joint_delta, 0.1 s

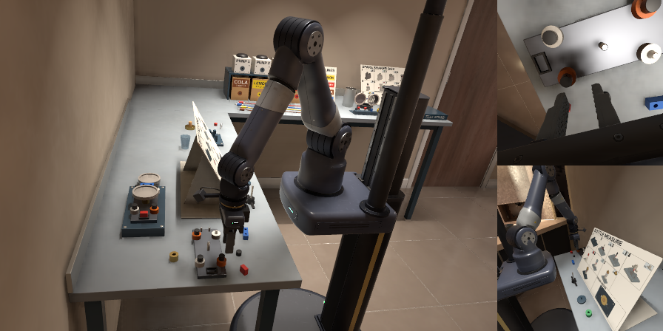R joints -33 43 103 0 34 33, 388 214 65, 0 0 -100, 0 -100 0, 32. Torso joints 593. Base. Camera 554 989 676, -22 -88 -43, -98 19 11

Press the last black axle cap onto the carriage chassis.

R505477558500465495500 B500500500
